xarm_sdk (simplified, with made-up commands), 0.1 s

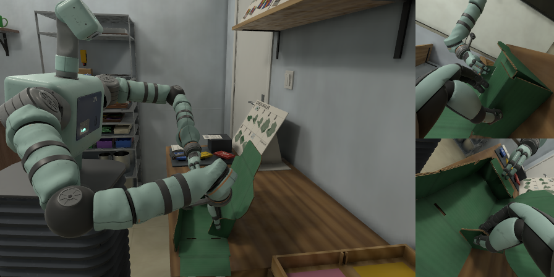R 521 -222 851, 16 1 -99, -6 100 0, 0, tips 13 33 104, 18 42 105, 5 44 104. L 465 -14 875, 33 -35 -88, -6 92 -39, 44, tips 13 -11 105, 18 -68 105, 4 -67 105. Camera 490 -896 1276, 0 96 -27, 100 1 2
right.set_servo_cartesian([520.7, -222.1, 850.7, 179.8, 9.2, -176.5])
right.set_gripper_position(0)
right.move_thumb(13.2, 32.6, 104.0)
right.move_index(17.9, 41.6, 104.9)
right.move_middle(5.1, 43.8, 104.2)
left.set_servo_cartesian([464.9, -13.7, 875.1, -155.9, 16.4, -169.0])
left.set_gripper_position(459)
left.move_thumb(12.6, -11.3, 104.5)
left.move_index(17.6, -68.0, 105.2)
left.move_middle(3.7, -66.8, 105.1)

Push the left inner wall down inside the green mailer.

right.set_servo_cartesian([518.3, -222.5, 848.0, 179.7, 11.6, -176.2])
right.set_gripper_position(4)
right.move_thumb(17.6, 59.6, 89.9)
right.move_index(15.7, 24.3, 95.5)
right.move_middle(4.4, 35.1, 99.3)
left.set_servo_cartesian([465.1, -13.4, 874.7, -156.0, 16.4, -169.0])
left.set_gripper_position(455)
left.move_thumb(12.8, -12.2, 104.8)
left.move_index(17.7, -67.9, 105.3)
left.move_middle(3.8, -66.6, 104.9)
